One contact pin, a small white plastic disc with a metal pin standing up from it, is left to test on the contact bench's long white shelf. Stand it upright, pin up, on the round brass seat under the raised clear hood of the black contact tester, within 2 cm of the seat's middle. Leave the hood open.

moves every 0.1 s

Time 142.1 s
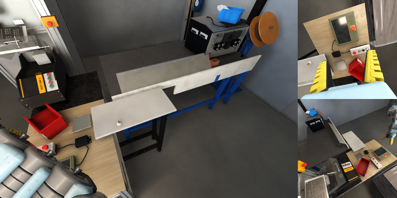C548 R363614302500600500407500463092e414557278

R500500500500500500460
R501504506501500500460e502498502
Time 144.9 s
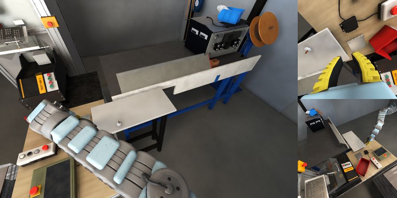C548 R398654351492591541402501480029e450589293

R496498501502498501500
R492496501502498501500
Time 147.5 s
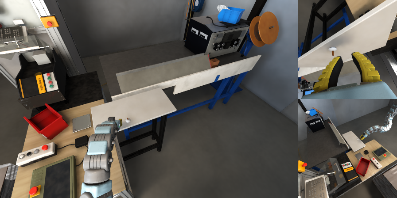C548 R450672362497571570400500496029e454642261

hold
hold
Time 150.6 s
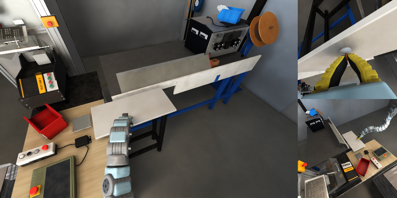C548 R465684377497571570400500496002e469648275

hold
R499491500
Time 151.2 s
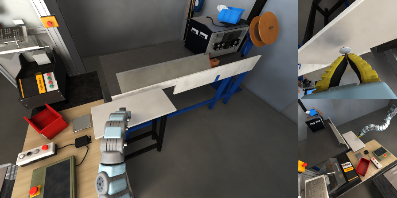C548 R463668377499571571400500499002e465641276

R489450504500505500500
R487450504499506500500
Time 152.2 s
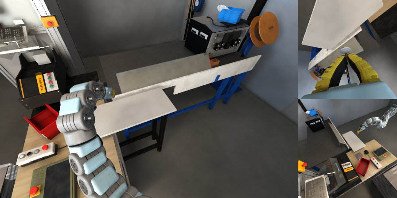C548 R449624379515571569402500521002e450611288

R497490500500501500500
hold
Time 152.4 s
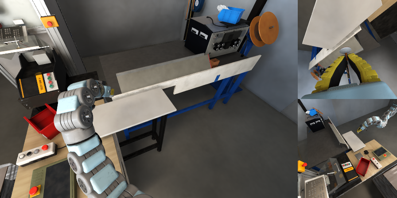C548 R448622379515571569402500521002e449609288

hold
hold
hold
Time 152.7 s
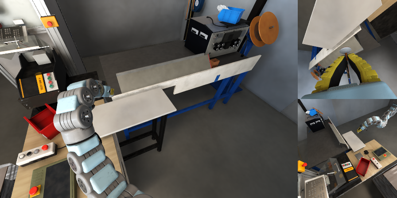C548 R449622379515571569402500521002e449609288

hold
B504500502
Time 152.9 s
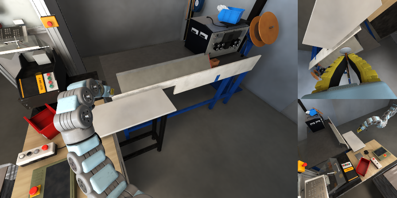C548 R449622379515571569402500521002e449609288

B510500506
B517500510
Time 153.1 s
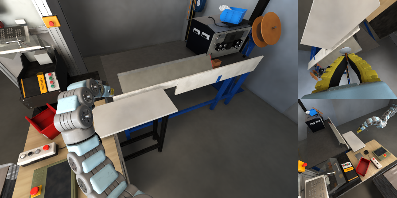C548 R449622379515571569402500521002e450609288

B524500514
R500499501 B530499518
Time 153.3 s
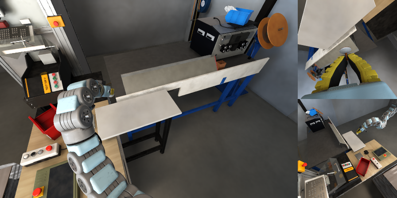C548 R449622379515571569402500521002e451609287

B537499521
B543499525
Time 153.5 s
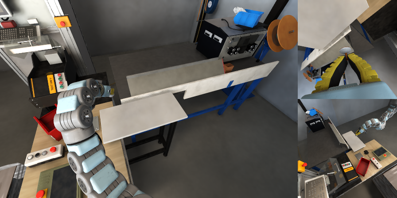C548 R449622379515571569402500521002e451609287

B548497528
B553495531
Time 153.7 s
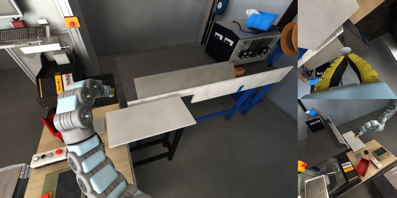C548 R449622379515571569402500521002e451609286

B557494533
B561493535
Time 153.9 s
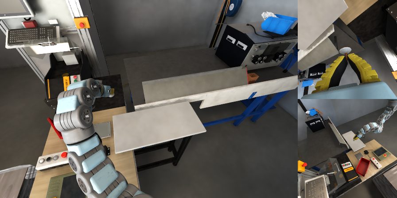C548 R449622379515571569402500521002e452609286

B564490537
B567487539
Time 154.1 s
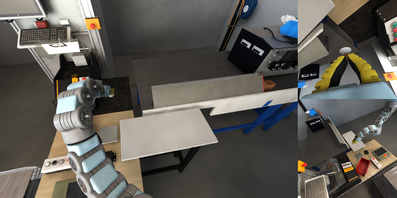C548 R449622379515571569402500521002e452609286

B568486539
B568483540
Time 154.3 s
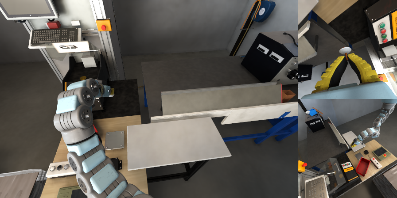C548 R449622379515571569402500521002e452609286

B568481540
B566480539
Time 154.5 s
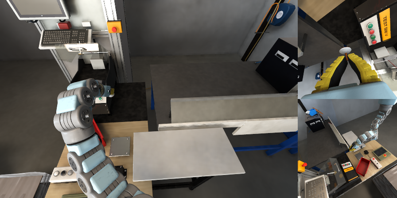C548 R449622379515571569402500521002e451609285

B564477539
B561476538
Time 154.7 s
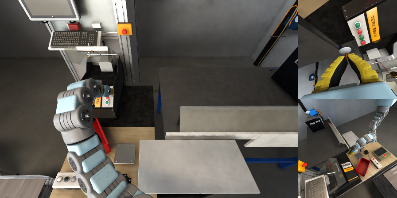C548 R449622379515571569402500521002e451609286

B558476536
B554476534
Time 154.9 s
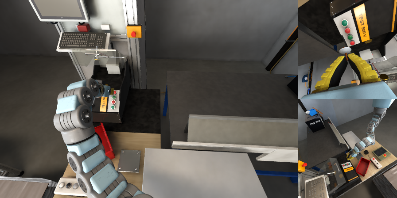C548 R449622379515571569402500521002e451609286

B549476531
B544477529
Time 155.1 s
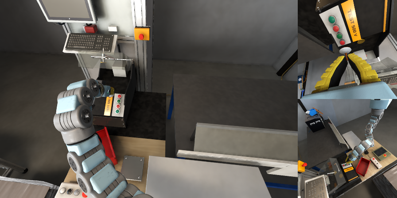C547 R449622379515571569402500521002e450609286

B539479526
B534481523
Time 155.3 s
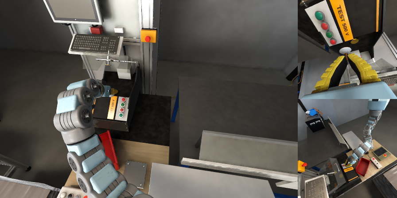C548 R449622379515571569402500521002e450609287

B528483519
B521486515
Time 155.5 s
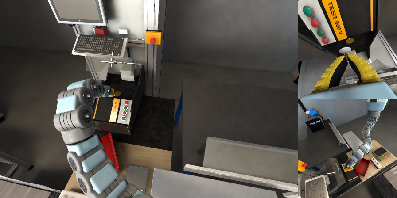C547 R449622379515571569402500521002e450609287

B516490511
B510493507
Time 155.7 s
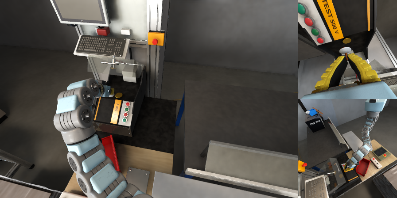C548 R449622379515571569402500521002e450609288

B505496504
hold
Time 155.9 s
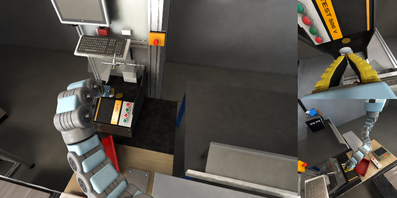C548 R449622379515571569402500521002e450609288

hold
hold
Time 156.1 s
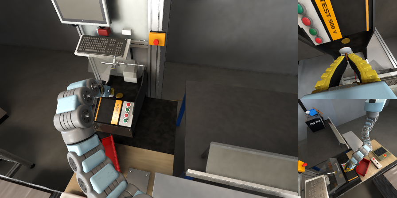C548 R449622379515571569402500521002e449609288

hold
hold
R502506510
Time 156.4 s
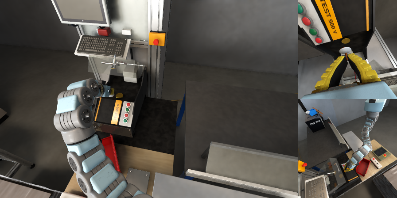C548 R449622379515571569402500521002e449609288

R505513521
R507519530
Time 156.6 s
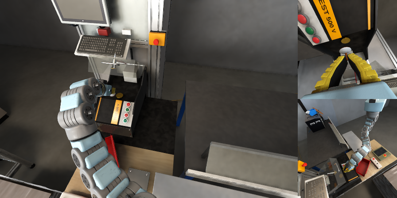C548 R450625384516571569403500522002e452609292

R508525534
R508528531
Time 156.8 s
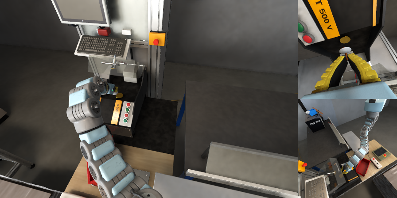C548 R451630391517571569403501523002e457610298

R507529526
R503529517500499501500
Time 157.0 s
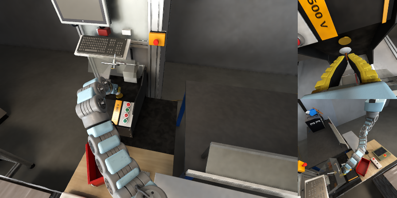C548 R453636397516571569403501522001e461611303

R503526512
R502520506
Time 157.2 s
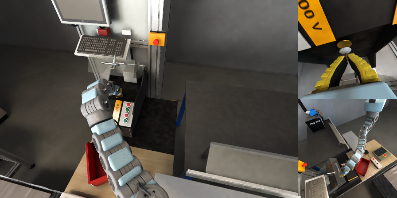C548 R454642400516571569403501522002e463613305

R501512502
R500505501
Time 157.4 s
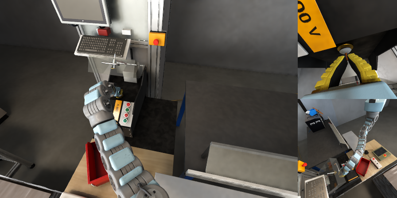C548 R454644401515571569402500522002e464615305

hold
R500502500
hold
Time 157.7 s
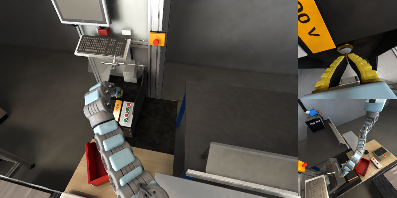C548 R454645401515571569402500522002e464615305

R500502500500500500540
R500502500500500500540
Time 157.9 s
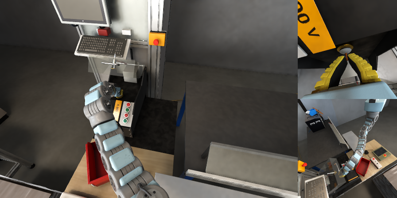C548 R454645401515571569402500522011e464615305

R501501500500500500540
R501499500500500500521
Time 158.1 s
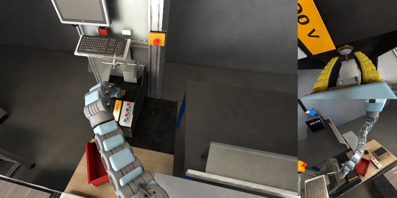C548 R454645401515571569402500522049e464615305

hold
hold
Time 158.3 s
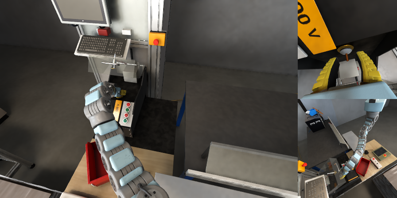C548 R454645401515571569402500522052e464615305

hold
hold
R499492495
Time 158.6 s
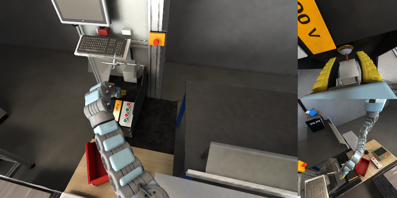C548 R454645401515571569402500522052e464615305

R497482488
R494475479
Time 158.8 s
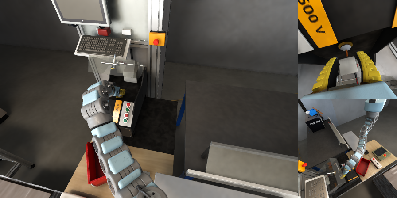C548 R453639397515570570402500521052e462615303

R492473471
R491475463
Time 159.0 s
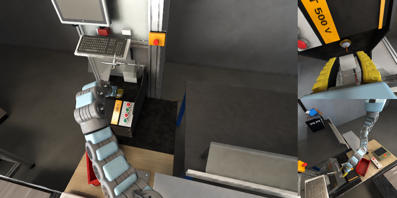C548 R452633390514570570402499521052e458614298

R491479458
R490483458
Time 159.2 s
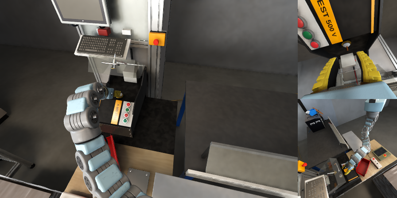C548 R450628381514570570402499520052e453614290

R491485462
R493489471e481493476
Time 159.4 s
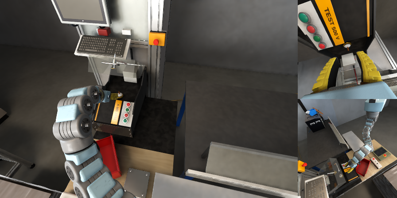C548 R448625373514570570402499521052e447614283

R495493481e487494485
R497496491
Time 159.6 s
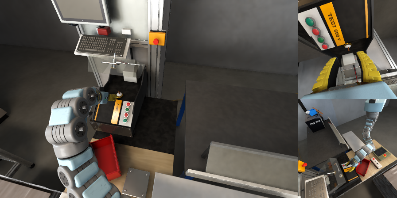C548 R447623369514570570402499521052e444612280

hold
hold
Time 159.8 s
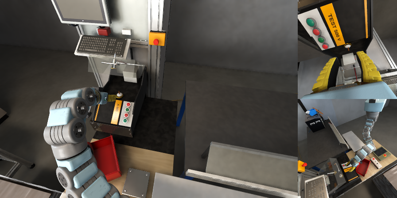C548 R447623369515570569402500521052e444612279

hold
hold
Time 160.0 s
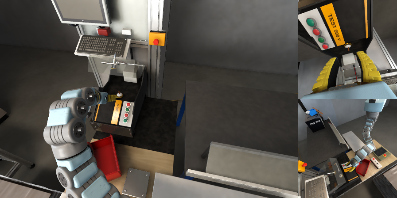C548 R447623369515571569402500522052e444612279

hold
hold
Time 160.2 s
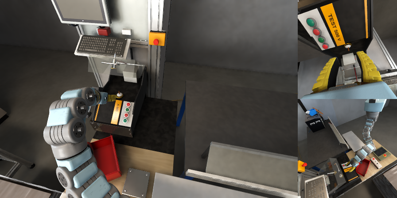C548 R447623369515571569402500522052e444612279

hold
hold
